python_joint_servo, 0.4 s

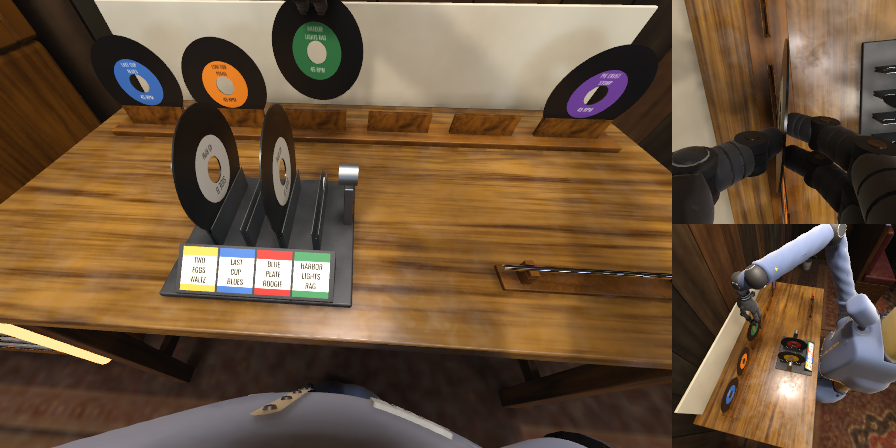R joints 153 1 -124 88 -61 64 -1, 669 124 1034, -2 0 -100, -100 8 2, 0, tips 0 -11 176, 15 8 178, -15 8 178. Torso joints 305. Base. Head 8 50. Camera 130 10 1116, 63 9 -77, 14 -99 0
arm.servo_j([2.664, 0.024, -2.168, 1.541, -1.066, 1.121, -0.025])
arm.gripper.move(0.000)
arm.move_thumb(0.000, -0.011, 0.176)
arm.move_index(0.015, 0.008, 0.178)
arm.move_middle(-0.015, 0.008, 0.178)
torso.move(0.305)
base.move(0.000, 0.000, 0.000)
head.move(0.141, 0.871)

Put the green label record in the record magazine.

arm.servo_j([2.655, 0.085, -2.103, 1.589, -1.150, 1.113, 0.236])
arm.move_thumb(0.000, 0.002, 0.170)
arm.move_index(0.015, -0.002, 0.173)
arm.move_middle(-0.015, -0.003, 0.173)
